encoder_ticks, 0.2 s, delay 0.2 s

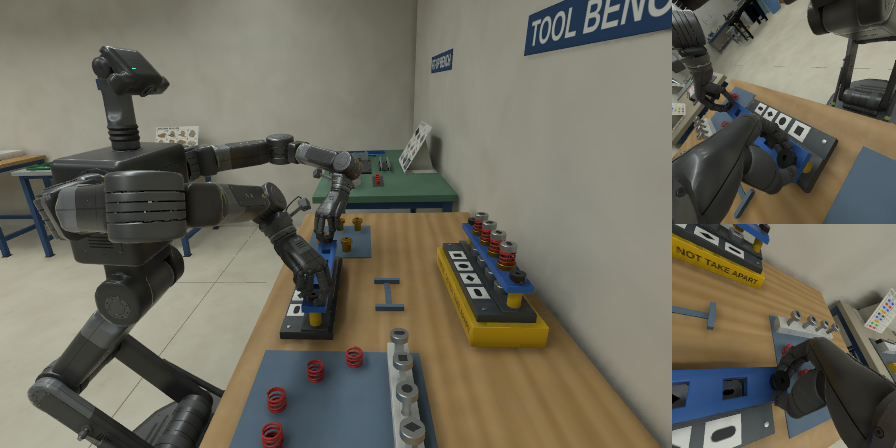R joints 107 36 -111 118 60 -89 117, 468 -167 940, 0 0 -100, 84 -55 0, 23, tips 13 28 124, 24 67 125, 6 65 125, -11 43 55, -22 42 51. L joints 95 41 -97 81 129 -78 -84, 467 159 941, 0 0 -100, 47 88 0, 23, tips 16 -27 124, 23 -65 125, 7 -66 125, -10 -42 56, -22 -42 51. Torso joints 280. Base. Camera 591 -854 1359, -9 93 -35, 100 8 -4
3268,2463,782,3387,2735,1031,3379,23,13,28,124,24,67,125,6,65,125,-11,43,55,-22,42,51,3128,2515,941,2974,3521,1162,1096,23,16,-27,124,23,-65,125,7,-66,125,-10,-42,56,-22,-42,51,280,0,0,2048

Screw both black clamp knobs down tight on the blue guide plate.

3255,2396,803,3314,2827,919,3553,8,26,52,115,21,54,121,6,56,121,-11,43,55,-22,42,51,3134,2512,941,2975,3519,1157,1098,8,8,-51,115,23,-54,121,7,-57,122,-11,-42,57,-21,-41,52,278,0,0,2048
